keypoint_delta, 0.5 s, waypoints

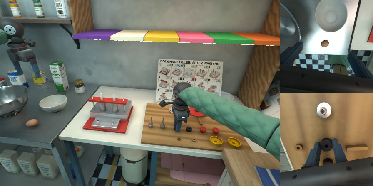R 194 522 576, 0 100 0, -3 0 100, 29. L -555 280 689, 0 100 0, 95 0 -32, 110. Base. Camera 551, 0 49 87, 100 -1 0

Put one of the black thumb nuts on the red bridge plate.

R500487500499499510499499489 L500500500 B500500500
